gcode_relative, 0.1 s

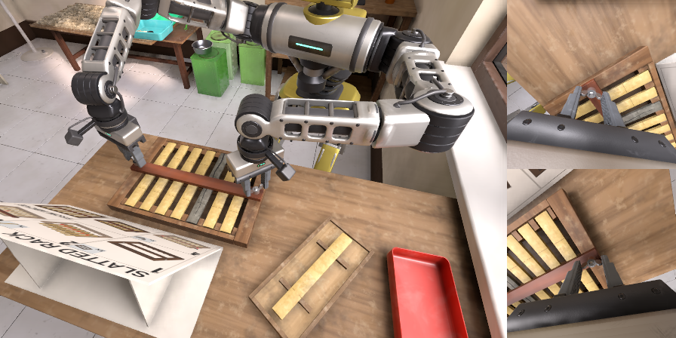R 530 -293 66, 0 0 -100, -4 -100 0, 37. L 456 30 66, 0 0 -100, 84 -54 0, 37. Base. Camera 754 202 553, -54 -32 -77, -49 87 -2

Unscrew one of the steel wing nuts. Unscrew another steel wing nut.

T1 G91 G1 X-0.1 Y0.0 Z0.0 A0.0 B-0.2 C12.1 S33.6
T2 G91 G1 X0.2 Y0.3 Z-0.5 A0.0 B0.0 C12.0 S33.6
